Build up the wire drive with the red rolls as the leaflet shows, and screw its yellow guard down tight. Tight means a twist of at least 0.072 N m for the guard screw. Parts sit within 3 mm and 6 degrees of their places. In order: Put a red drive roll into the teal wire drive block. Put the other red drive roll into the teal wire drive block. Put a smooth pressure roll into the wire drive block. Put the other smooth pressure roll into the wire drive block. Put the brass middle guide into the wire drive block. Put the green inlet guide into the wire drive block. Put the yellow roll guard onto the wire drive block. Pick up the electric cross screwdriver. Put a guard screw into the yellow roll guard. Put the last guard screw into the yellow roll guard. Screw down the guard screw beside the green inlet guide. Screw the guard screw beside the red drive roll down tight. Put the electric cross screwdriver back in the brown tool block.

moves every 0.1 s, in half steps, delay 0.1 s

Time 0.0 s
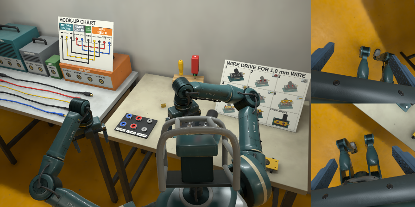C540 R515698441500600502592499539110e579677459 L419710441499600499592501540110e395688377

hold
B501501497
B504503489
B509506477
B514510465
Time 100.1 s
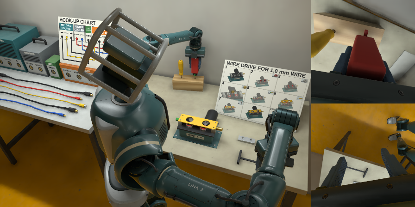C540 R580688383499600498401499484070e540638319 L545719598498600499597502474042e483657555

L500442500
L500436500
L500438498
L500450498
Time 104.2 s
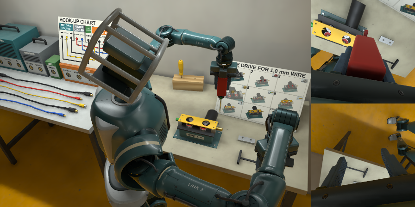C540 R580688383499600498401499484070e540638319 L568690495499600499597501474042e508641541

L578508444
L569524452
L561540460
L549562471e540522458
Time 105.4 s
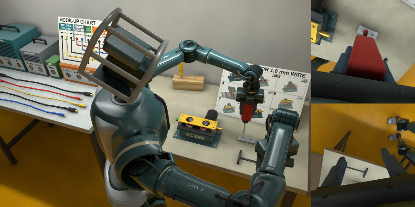C540 R580688383499600498401499484070e540638319 L590714480499600499597501474042e527651522

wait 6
L498502500
L498506500
L498510500
L500510500
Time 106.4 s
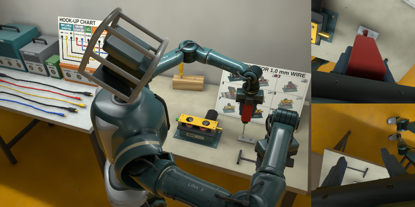C540 R580688383499600498401499484070e540638319 L590716480499600499597501474042e527651522

L500510500
L500508500
L500506500
L500504500
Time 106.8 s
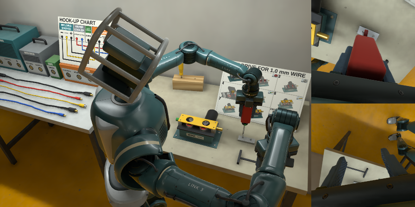C540 R580688383499600498401499484070e540638319 L590718480499600499597501474042e527653522

L500504500
L500504502
hold
hold
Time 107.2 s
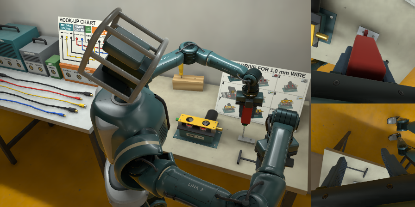C540 R579688383499600498401499484070e540638319 L590719481499600499597501474042e527653522

hold
hold
hold
hold
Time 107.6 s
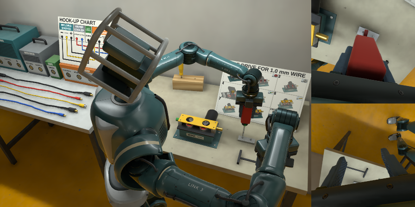C540 R579688383499600498401499484070e540638319 L590719481499600499597501474042e527653522

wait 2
L500498500
L500496498
L500492498
L500488498
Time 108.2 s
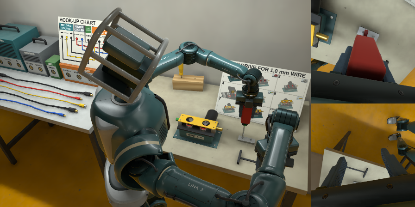C540 R580688383499600498401499484070e540638319 L590719481499600499597501474042e527653522

L500482498
L498478498
L500474500
L500472500
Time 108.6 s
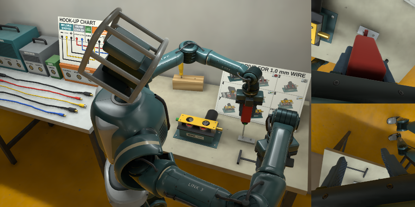C540 R580688383499600498401499484070e540638319 L590715480499600499597501474042e527651522

L500474500
L498478500
L500486500
hold
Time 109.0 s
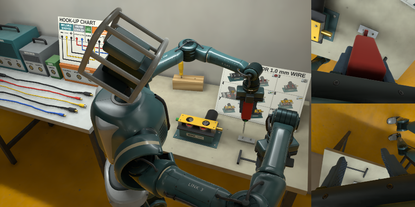C540 R580688383499600498401499484070e540638319 L590711480499600499597501474042e527649522

hold
hold
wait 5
L500504500
L500510500
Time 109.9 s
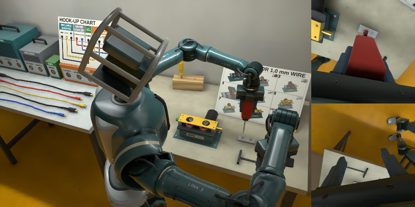C540 R580688383499600498401499484070e540638319 L590711480499600499597501474042e527649522

L500518500
L500520500
L500518500
L500516500
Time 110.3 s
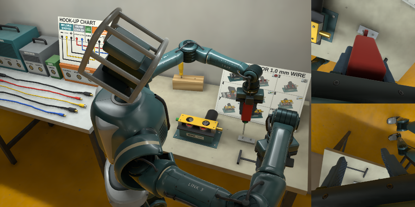C540 R580688383499600498401499484070e540638319 L590715480499600499597501474042e527651522

L500510500
L500506500
L500502500
hold
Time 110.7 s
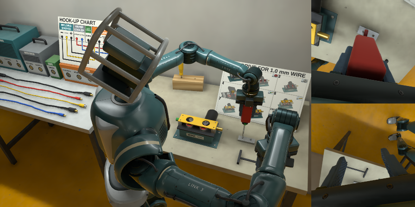C540 R580688383499600498401499484070e540638319 L590717480499600499597501474042e527652522

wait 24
L500500500
L500502500
L500504500
L500504500
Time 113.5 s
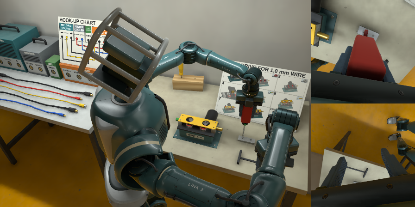C540 R580688383499600498401499484070e540638319 L590718480499600499597501474042e527653522

L500504498
L500504498
L500504500
L500504500
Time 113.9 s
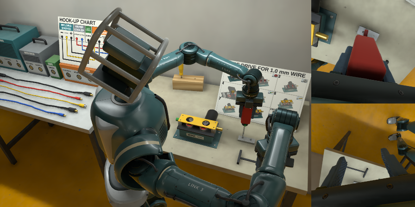C540 R580688383499600498401499484070e540638319 L590719480499600499597501474042e527653522

hold
hold
hold
hold
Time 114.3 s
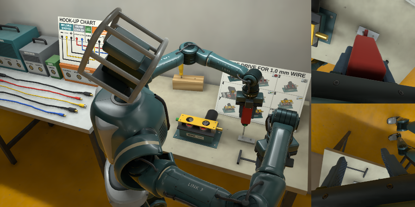C540 R579688383499600498401499484070e540638319 L590719480499600499597501474042e528653522

hold
hold
hold
hold
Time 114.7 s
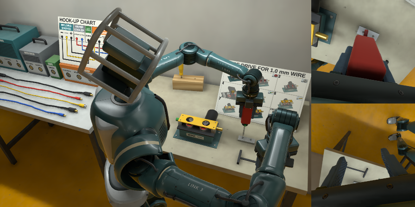C540 R579688383499600498401499484070e540638319 L590719480499600500597501474042e528653522

hold
hold
hold
hold
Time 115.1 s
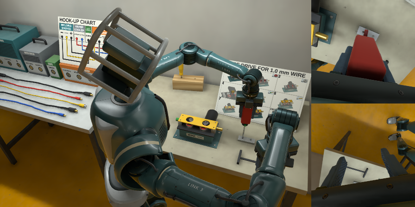C540 R579688383499600498401499484070e540638319 L590719480499600500597501474042e528653522

hold
hold
hold
hold
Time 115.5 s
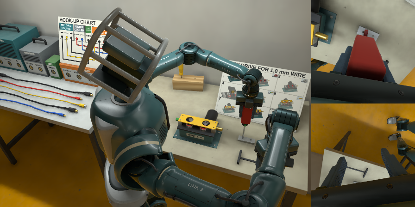C540 R579688383499600498401499484070e540638319 L590719480499600500597501474042e528653522

hold
hold
hold
hold
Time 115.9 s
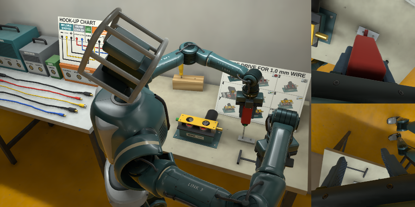C540 R579688383499600498401499484070e540638319 L590719480499600500597501474042e528653522

hold
hold
hold
hold
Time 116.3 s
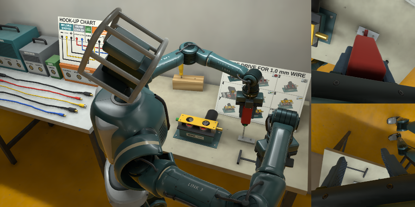C540 R579688383499600498401499484070e540638319 L590719480499600500597501474042e528653522

hold
hold
hold
hold
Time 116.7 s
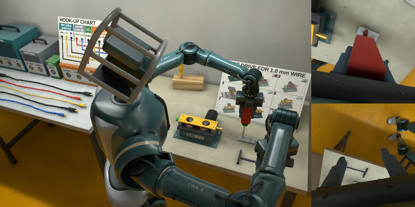C540 R579688383499600498401499484070e540638319 L590719480499600500597501474042e528653522

hold
hold
hold
hold
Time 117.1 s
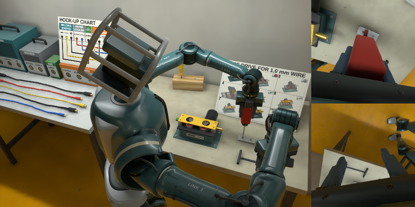C540 R579688383499600498401499484070e540638319 L590719480499600500597501474042e528653522

hold
hold
hold
hold
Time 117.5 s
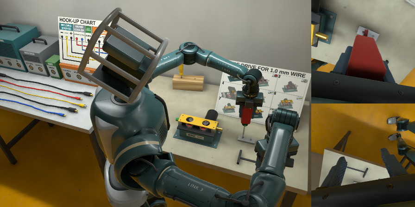C540 R579688383499600498401499484070e540638319 L590719480499600500597501474042e528653522

hold
hold
hold
hold
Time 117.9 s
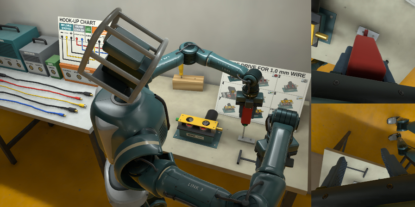C540 R579688383499600498401499484070e540638319 L590719480499600500597501474042e528653522

hold
hold
hold
hold
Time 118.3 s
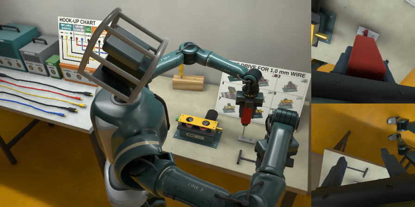C540 R579688383499600498401499484070e540638319 L590719480499600500597501474042e528653522

hold
hold
hold
hold
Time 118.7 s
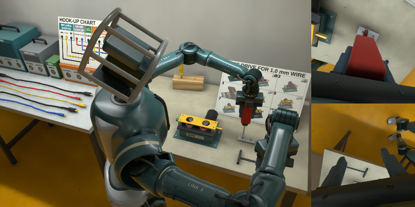C540 R579688383499600498401499484070e540638319 L590719480499600500597501474042e528653522

hold
hold
hold
hold
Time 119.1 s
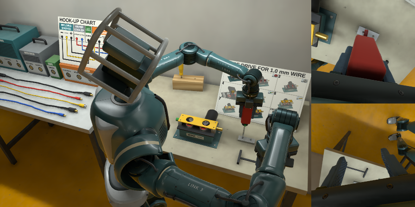C540 R579688383499600498401499484070e540638319 L590719480499600500597501474042e528653522

hold
hold
hold
hold
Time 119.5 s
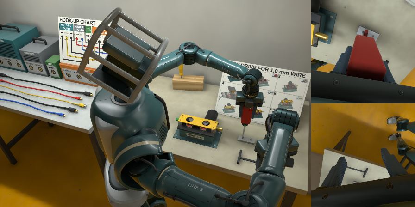C540 R579688383499600498401499484070e540638319 L590719480499600500597501474042e528653522

hold
hold
hold
hold
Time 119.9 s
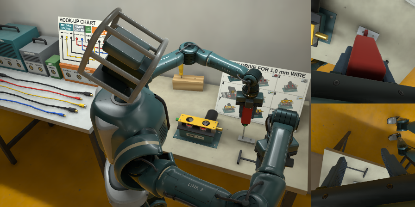C540 R579688383499600498401499484070e540638319 L590719480499600500597501474042e528653522

hold
hold
hold
hold
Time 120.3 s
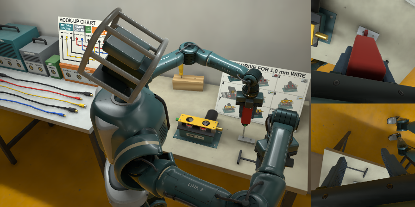C540 R579688383499600498401499484070e540638319 L590719480499600500597501474042e528653522

hold
hold
hold
hold
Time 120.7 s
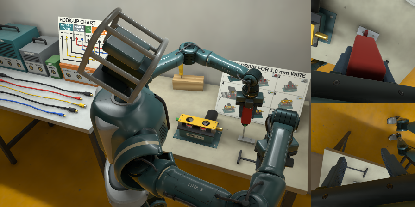C540 R579688383499600498401499484070e540638319 L590719480499600500597501474042e528653522

hold
hold
hold
hold
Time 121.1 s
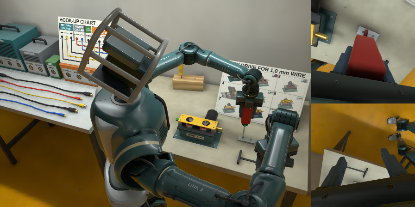C540 R579688383499600498401499484070e540638319 L590719480499600500597501474042e528653522

hold
hold
hold
hold
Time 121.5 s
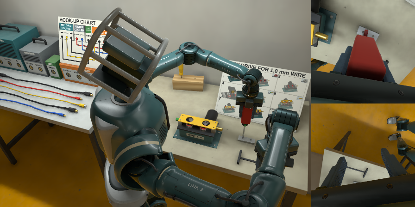C540 R579688383499600498401499484070e540638319 L590719480499600500597501474042e528653522

hold
hold
hold
hold
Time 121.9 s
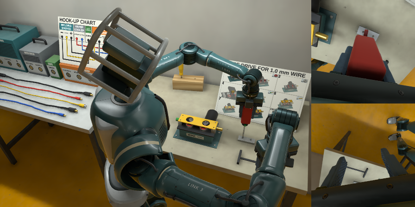C540 R579688383499600498401499484070e540638319 L590719480499600500597501474042e528653522

hold
hold
hold
hold
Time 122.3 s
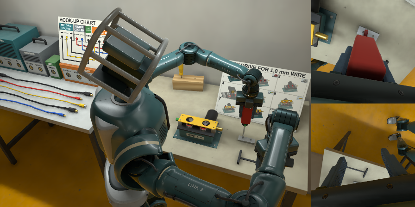C540 R579688383499600498401499484070e540638319 L590719480499600500597501474042e528653522

hold
hold
hold
hold
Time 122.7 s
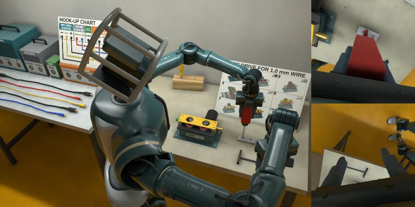C540 R579688383499600498401499484070e540638319 L590719480499600500597501474042e528653522

hold
hold
hold
hold
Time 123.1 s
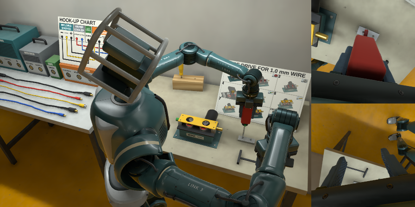C540 R579688383499600498401499484070e540638319 L590719480499600500597501474042e528653522

hold
hold
hold
hold
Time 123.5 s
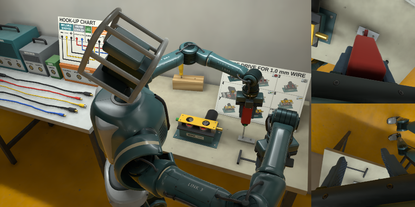C540 R579688383499600498401499484070e540638319 L590719480499600500597501474042e528653522

hold
hold
hold
hold
